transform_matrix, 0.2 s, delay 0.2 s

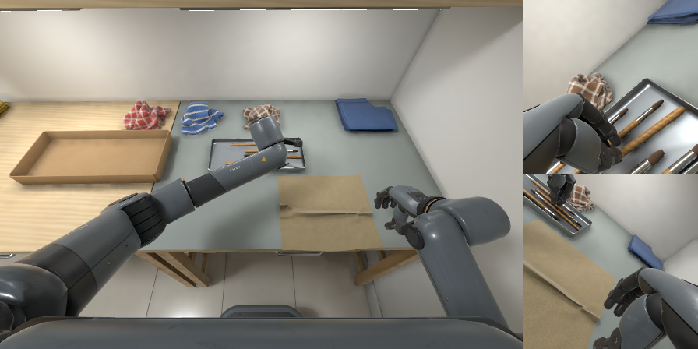R 377 -325 94, 0 0 -100, 100 0 0, 40, tips 17 18 124, 26 75 124, 6 75 124, -15 75 121. L 644 -33 40, 2 0 -100, -100 5 -2, 1, tips 17 -39 124, 24 -56 125, 6 -56 124, -13 -40 66. Base. Head 0 54. Camera 123 0 629, 58 0 -81, 0 -100 0
right matrix: 0.000 1.000 0.000 0.377 1.000 0.000 0.000 -0.325 0.000 0.000 -1.000 0.094; gripper: 0.040; thumb: 0.017 0.018 0.124; index: 0.026 0.075 0.124; middle: 0.006 0.075 0.124; ring: -0.015 0.075 0.121
left matrix: -0.051 -0.999 0.015 0.644 -0.999 0.051 -0.002 -0.033 0.001 -0.015 -1.000 0.040; gripper: 0.001; thumb: 0.017 -0.039 0.124; index: 0.024 -0.056 0.125; middle: 0.006 -0.056 0.124; ring: -0.013 -0.040 0.066
base: 0.000 0.000 0.000
head: 0.000 0.949

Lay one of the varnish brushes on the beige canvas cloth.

right middle: 0.006 0.076 0.124
left matrix: -0.039 -0.999 0.000 0.645 -0.999 0.039 -0.001 -0.032 0.001 0.000 -1.000 0.026; gripper: 0.014; thumb: 0.017 -0.031 0.124; index: 0.025 -0.062 0.125; middle: 0.006 -0.061 0.124; ring: -0.013 -0.040 0.067
